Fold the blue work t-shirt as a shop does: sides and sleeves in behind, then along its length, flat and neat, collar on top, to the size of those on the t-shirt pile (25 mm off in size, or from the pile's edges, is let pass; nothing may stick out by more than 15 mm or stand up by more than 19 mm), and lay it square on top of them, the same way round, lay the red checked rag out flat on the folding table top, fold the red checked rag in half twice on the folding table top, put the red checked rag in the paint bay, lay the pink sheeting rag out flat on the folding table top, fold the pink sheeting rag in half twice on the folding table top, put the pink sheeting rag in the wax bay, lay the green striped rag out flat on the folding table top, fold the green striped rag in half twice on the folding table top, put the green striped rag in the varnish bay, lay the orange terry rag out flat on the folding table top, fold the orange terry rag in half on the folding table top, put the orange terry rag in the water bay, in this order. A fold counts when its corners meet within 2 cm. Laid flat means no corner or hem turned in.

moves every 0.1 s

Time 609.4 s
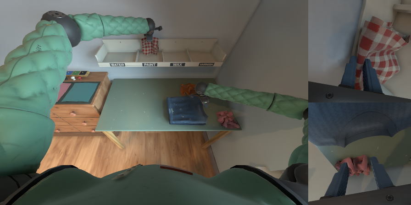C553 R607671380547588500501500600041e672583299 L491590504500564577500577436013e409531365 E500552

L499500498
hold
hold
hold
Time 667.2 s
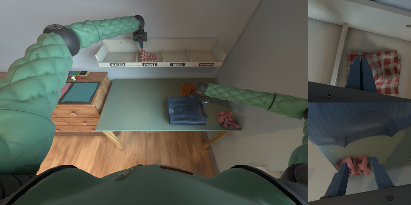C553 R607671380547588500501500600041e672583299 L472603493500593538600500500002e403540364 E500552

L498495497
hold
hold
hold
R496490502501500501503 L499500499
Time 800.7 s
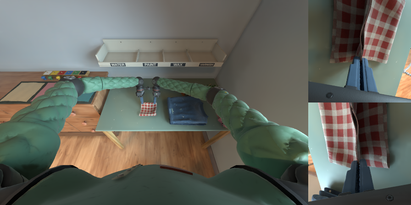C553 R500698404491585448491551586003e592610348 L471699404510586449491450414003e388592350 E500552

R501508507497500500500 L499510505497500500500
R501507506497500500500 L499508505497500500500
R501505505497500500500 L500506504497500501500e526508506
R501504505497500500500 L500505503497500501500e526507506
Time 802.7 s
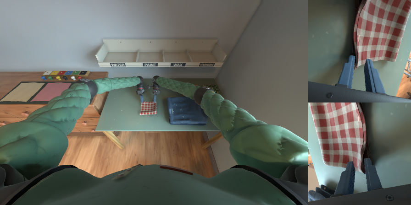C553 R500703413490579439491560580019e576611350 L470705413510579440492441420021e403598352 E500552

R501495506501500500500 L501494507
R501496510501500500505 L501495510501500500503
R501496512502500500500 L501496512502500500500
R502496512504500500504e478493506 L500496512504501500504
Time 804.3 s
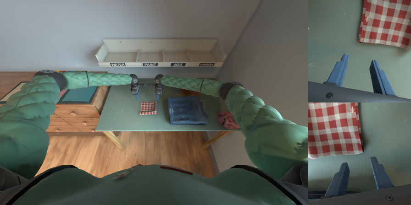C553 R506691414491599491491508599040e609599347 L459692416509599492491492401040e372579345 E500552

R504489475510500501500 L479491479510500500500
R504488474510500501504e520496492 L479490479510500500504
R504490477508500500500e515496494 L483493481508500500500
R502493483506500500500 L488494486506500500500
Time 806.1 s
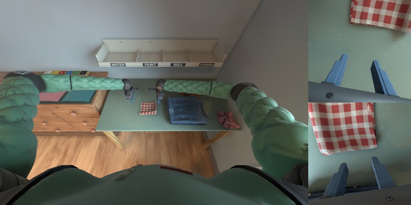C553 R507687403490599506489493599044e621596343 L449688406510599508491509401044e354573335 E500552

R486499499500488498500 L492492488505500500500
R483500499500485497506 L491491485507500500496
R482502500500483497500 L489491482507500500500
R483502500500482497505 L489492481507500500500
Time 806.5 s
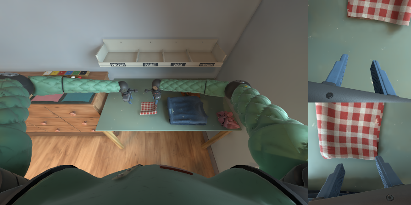C553 R500687403493600504468494594058e614596347 L445685401510598517491518402043e347571329 E500552

R485503499499482497500 L490494481507500501500
R488503499499483497506e476498511 L491495481507500501500e489500488
R487503499500483498500e476498510 L493495479507500500500e488500487
R489502499500483498505e478499508 L493495479507500500500
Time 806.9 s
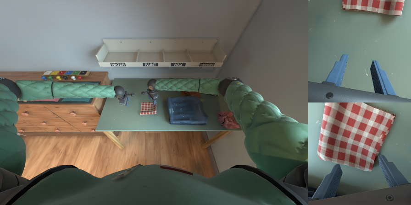C553 R494689403497600501444497582069e606594351 L441683393509596527491528404043e340570321 E500552

R490503498500482497500 L493497477507500500503
R492504500500483497504 L495498477507500500500
R491506499500483498500 L494498476508500500500
R492505499500483499500 L494498475509500500496
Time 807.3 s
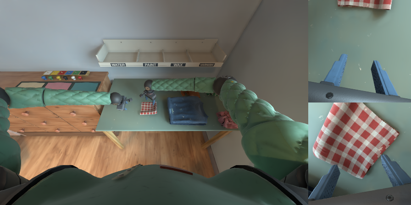C553 R490692403500600500424500565078e599594354 L438682383510592538491539408046e333573312 E500552

R493506499500482500500 L495499471510500500500
R493506499500482500504 L496500468510500501500
R494508499500482500500 L495500466510500501506e489509479
R494509500500483500500 L495500467510500500500
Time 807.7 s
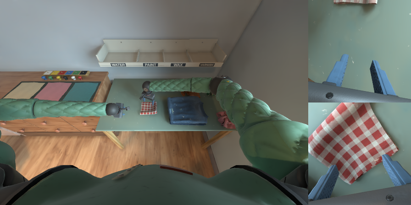C553 R487696404501600500409501541082e595594355 L436682370509585551491552415042e327577301 E500552

R495509499500483501500e484503503 L496501467511500500500
R496509499500482501505 L497502467511500500500
R498508500501483500500 L498502471510500500500
R498507499501484500500 L500503474510500500500
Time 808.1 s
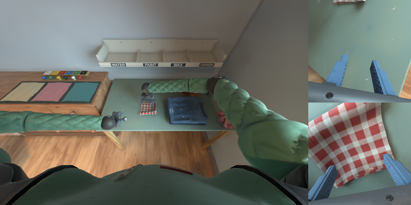C553 R485700404500600500401500516087e591595357 L434684357509576564491565424042e323582290 E500552

R499505499500487500500 L500503476509500500500
R501505499500491500500 L501502479507501500500
R501505499500495500500 L500503481506500500500
R501505499 L500504484505500500500e501506497
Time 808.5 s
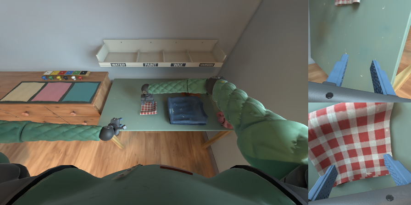C553 R485703404501600500400501501087e590596357 L434685348509569572491573432042e321587284 E500552

R500504499 L501504484505500500500
R501504499 L501503485504500500500
R501504499 L501503484504500501500
R501504499 L501503485504500501500
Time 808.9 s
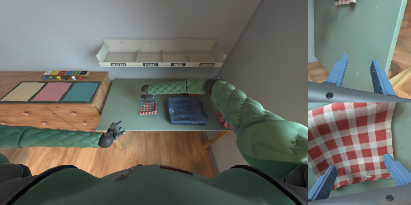C553 R485706404500600500400500501087e589597356 L433687341509564577491577437042e321589282 E500552

R501503499 L501504486504500500500
R501502499 L500504488505500500500
R500502499 L500504489505500500500
R500502499 L501504490504500500500
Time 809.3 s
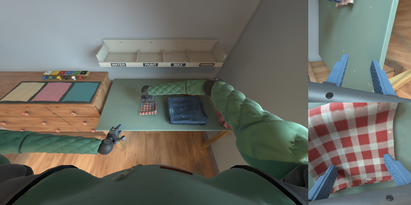C552 R485708404500600500400500501087e588598356 L433690336509559581491581442042e322593279 E500552

R501502499 L502504493504500500500
R501501499 L502504495504500500500
R501500500 L501503496504500500500
R501500500 L501502498
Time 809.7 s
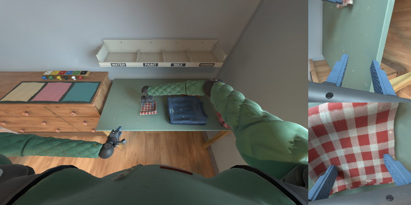C552 R485708404500600500400500501087e588599356 L434692334509554584491584447042e323596278 E500552

R501500499 L501501499501500500500
hold
hold
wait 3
L501500500
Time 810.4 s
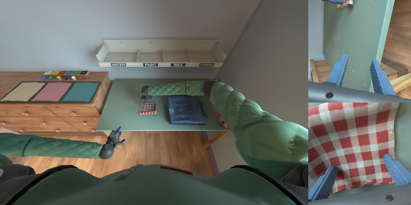C552 R485709404500600500400500501087e588599356 L434692334509553584491585448042e323597278 E500552

hold
hold
hold
R502500497500504500500
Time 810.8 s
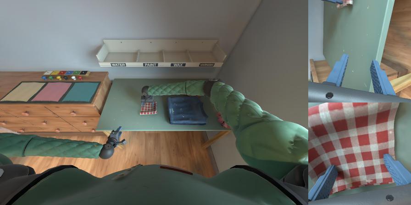C552 R485709404500600500400500501087e588599356 L434693334509553584491585448042e323597278 E500552

R503499495500508500500
R503499492500513500500e498503499
R504499490500516499500
R504499490500518499500
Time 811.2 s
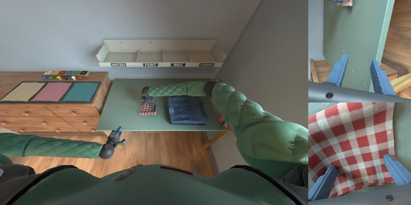C552 R485709401500600500402500522087e590599355 L434693334509553584491585448042e323597278 E500552

R503499489500518500500
R503499489500518500500
R503500490500518500500
R503500490500518500500
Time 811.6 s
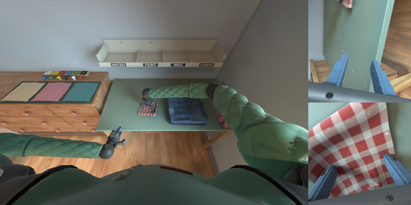C552 R486709397500600500412500548087e593602353 L434693334509553584491585448042e323597278 E500552

R503500490500518500500
R503499489500518499500e500506497
R503499489500517499500e499505498
R503500490500517500500e500507497
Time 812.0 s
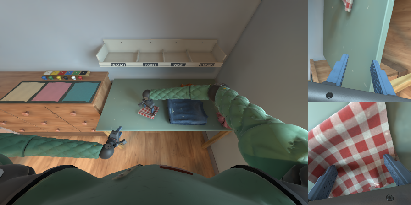C552 R487709393501600501429500570087e596604351 L434693334509553584491585448042e323597278 E500552

R503500490499518500500 Le501498505
R504499491499518500500
R504499490500518500500
R503499489500517500500
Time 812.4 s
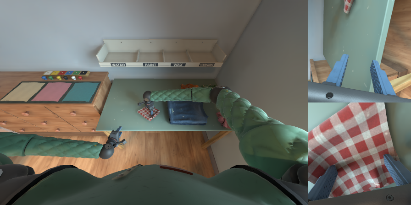C552 R488709389500600500450500587087e599607349 L434693334509553584491585448042e323596279 E500552

R503498489500518500500
R503499490499518500500
R503500489499518500500
R504499489500518499500
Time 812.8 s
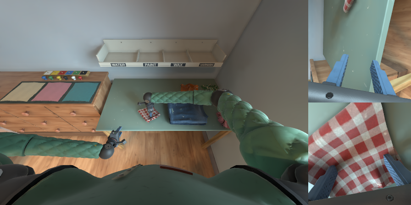C552 R488708385500600500475500597087e601611346 L433693334509553584491585448042e323596279 E500552

R504499490500518499500
R503499490500518500500e500507496
R502499490500517500500
R502499494500510500500
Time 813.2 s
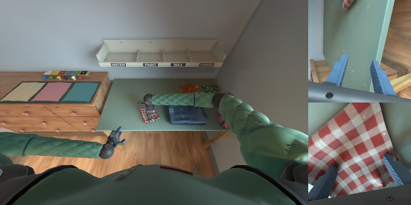C552 R489708382501600500501500600087e604613344 L433693334509553584491585448042e323596279 E500552

hold
hold
hold
hold
R501499495499508500500
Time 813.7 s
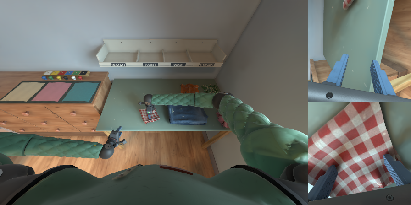C552 R489708382501600500503500600087e604614343 L433693334509553584491585448042e323596279 E500552

R502499491499515500500
R503500489500518500500
R504500489500518500500
R504499490500518500500
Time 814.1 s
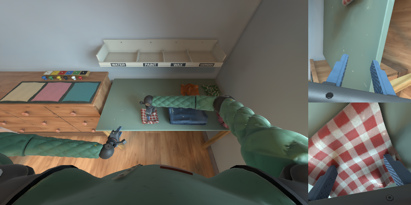C552 R490708378501600500529500596087e606617340 L433693334509553584491585448042e323596279 E500552

R503499490500518500500
R503499489500518500500e501508494
R503499490500518500500e501507494
R503499490500518500500e501509493
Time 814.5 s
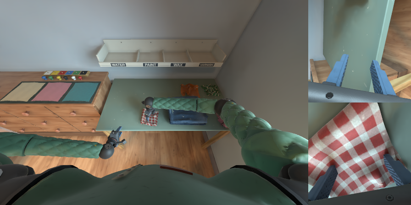C552 R491708374501600500555500584087e608621337 L433693334509553584491585448042e323596279 E500552

R503499490499518500500e501510492
R503499490500518501500e501510492
R503499490500518500500
R503500490500517500500
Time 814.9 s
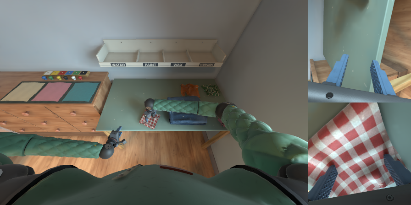C552 R492708370500600499575500566087e610625333 L433693334509553584491585448042e323596280 E500552

R503499490500518500500
R503499490500518500500
R502499490500518500500
R502500490500518501500
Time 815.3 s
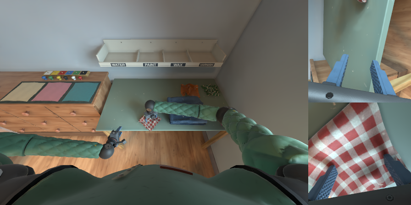C552 R493708367500600499590500543087e611630328 L433693335509553584491585448042e323596280 E500552

R504499491500517501500
R504499490500518500500
R503500491500518500500e500508492
R503500490500518500500e500508492
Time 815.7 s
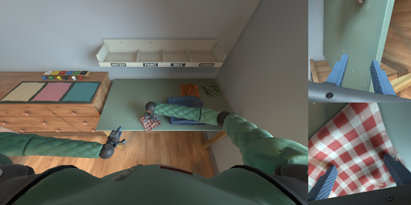C552 R494708363500600500599500517087e613634323 L433693335509553584491585448042e323596280 E500552

R504499490500517500500
R503500488500514500500
R502499487500510501500
R502499486500505501500
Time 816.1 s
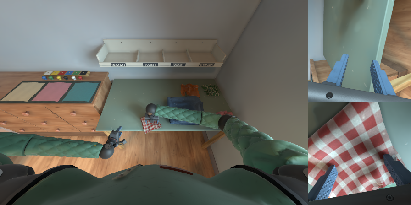C552 R495708358499600500600501498087e615637319 L433693335509553584491585448042e323596280 E500552

R503500483
R502500481
R501500480500500500500
R501500484
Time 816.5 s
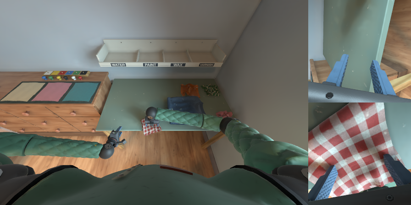C552 R496709351500600500600500498087e616639316 L433693335509553584491585448042e323596280 E500552

R501500487e500500499
hold
hold
hold
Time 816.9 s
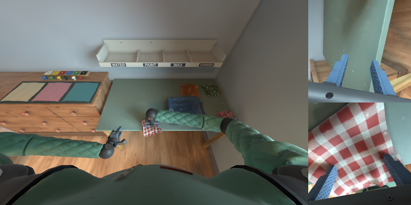C552 R496709349500600500600500497087e617639315 L433693335509553584491585448042e323597280 E500552

hold
hold
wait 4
R500499499500500499500
R500499499500500498500
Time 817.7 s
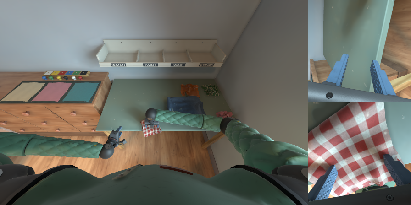C552 R496709349501600499600499497087e616639315 L433693335509553584491585448042e323597280 E500552

R501498499500500497500
R501497499500500496500
R501498499500500497500
R501499500
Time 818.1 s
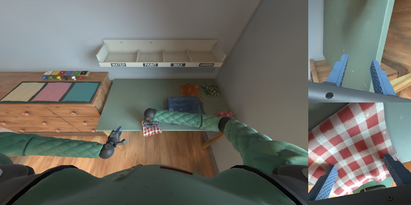C552 R496708348506600499600494497087e615639317 L433693335509553584491585448042e323597280 E500552

R501500500500500501500
R501501499500500503500
R501502499500500504500
R501501500500500503500
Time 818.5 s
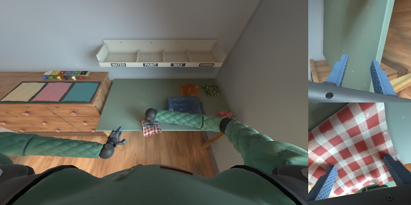C552 R496709349501600499600499497087e616640315 L433693335509553584491585448042e323597280 E500552

R501501502500503501500
R501500504500507500500
R501500504500509500500
R501500505500509500500
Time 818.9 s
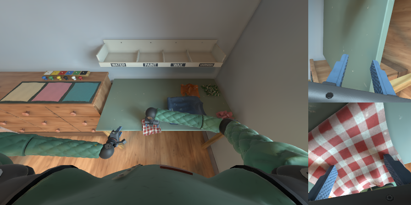C552 R496709350501600499599499487087e616641314 L433693335509553584491585448042e323597280 E500552

R501500505501508500500
R502501505501508500500 L501498499
R502500505500509500500
R501500505500509501500
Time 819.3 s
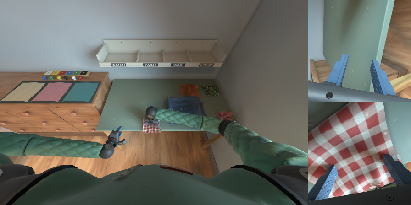C552 R496709353501600499597499475087e615642313 L433693335509553584491585448042e323596280 E500552

R501501505500509501500
R501501505501508500500e496501502
R501501503e496500503
hold
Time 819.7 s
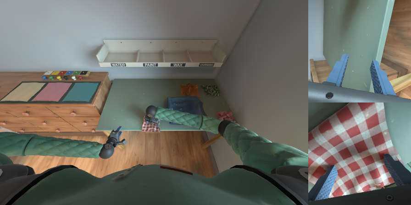C552 R497709355500600499594499466087e615643313 L433693335509553584491585448042e323596280 E500552

R501501499500501500500
hold
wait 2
R501500498
R501500496
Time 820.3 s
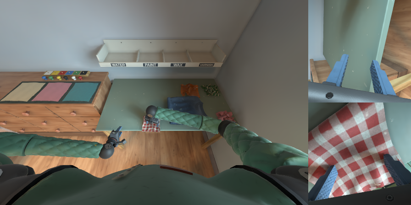C552 R497709355501600499594499466087e615643312 L433693335509553584491585448042e323596280 E500552

R501500496
hold
hold
hold
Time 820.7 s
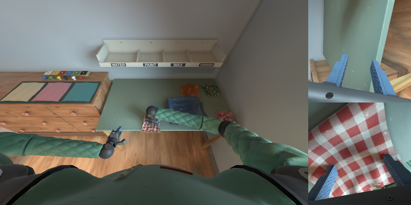C552 R497709354501600499594499466087e615643312 L433693335509553584491585448042e323596280 E500552

R501495498 L503500498501500501500
R501489498500500500496 L506501497502500501505
R500483499 L509501496502500500500
R500480498500498500497 L511501496502500500500
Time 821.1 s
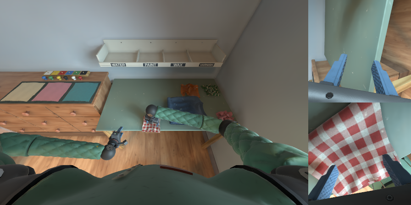C552 R497704354501600499594499466082e615642313 L436694334509551586491586450047e324599281 E500552

R502481498502493499500 L511502495502500500500
R503483498504488498500 L510502496502500500497
R503485498505485498500e504486514 L511501496502500500500
R504486496506484498495 L510501496
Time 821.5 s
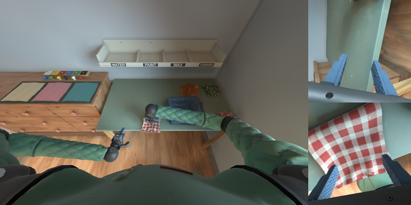C552 R497697353503600506599498484077e617638317 L440695332509549587491587452044e327604282 E500552

R506487495506484497500 L509501496501500500500
R506487494506483497500 L510501497
R506488493505484498500 L510500497502500500500
R507489491505484498496 L509500497e506506507
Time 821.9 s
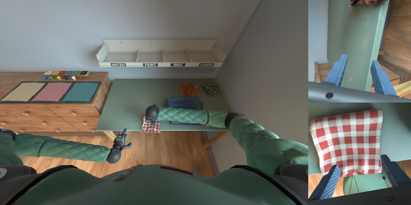C552 R499692350504599515599495509073e621632320 L444696331509547588491588454044e330608283 E500552

R507490491505484497500 L508501497501500500500e507505508
R507491491506484497497 L508501497501500500503
R506492490506484497500 L508501497501500500500
R506492489505484497500e508487507 L508501497502500500500
